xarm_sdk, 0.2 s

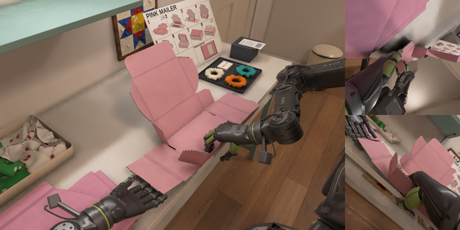R 363 57 23, 26 6 -96, 93 23 27, 31, tips 15 24 124, 21 71 125, 4 71 125, -13 71 122, -28 73 110. L 429 281 121, 1 -88 47, -1 47 88, 30, tips 55 -104 75, 26 -144 97, 5 -153 102, -18 -144 98, -40 -122 85. Base. Camera 135 528 596, 50 -58 -64, -76 -65 0
right.set_servo_cartesian([363.1, 56.8, 22.9, 164.3, 0.1, 103.8])
right.set_gripper_position(278)
right.move_thumb(15.3, 24.2, 124.2)
right.move_index(21.4, 70.7, 125.4)
right.move_middle(3.8, 70.6, 125.2)
right.move_ring(-12.8, 71.4, 121.8)
right.move_little(-27.5, 73.3, 109.7)
left.set_servo_cartesian([429.3, 280.5, 121.5, 62.0, -0.3, 1.1])
left.set_gripper_position(262)
left.move_thumb(55.5, -103.8, 74.7)
left.move_index(26.1, -143.6, 96.9)
left.move_middle(4.6, -153.3, 102.1)
left.move_ring(-17.5, -144.5, 97.7)
left.move_little(-39.7, -122.3, 85.1)
base.move(0.0, 0.0, 0.0)

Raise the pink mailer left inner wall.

right.set_servo_cartesian([366.2, 43.0, 26.3, 166.6, -0.1, 103.2])
right.set_gripper_position(438)
right.move_thumb(15.3, 11.5, 124.2)
right.move_index(21.4, 82.0, 125.4)
right.move_middle(3.8, 82.3, 125.2)
right.move_ring(-12.8, 83.2, 121.8)
right.move_little(-27.5, 83.9, 109.7)
left.set_servo_cartesian([429.4, 280.4, 121.4, 62.0, -0.4, 1.1])
left.set_gripper_position(264)
left.move_thumb(55.3, -103.8, 74.0)
left.move_index(26.3, -143.5, 96.1)
left.move_middle(3.9, -153.2, 102.2)
left.move_ring(-17.5, -144.7, 97.6)
left.move_little(-39.3, -122.4, 84.9)
base.move(0.1, 0.0, 0.0)
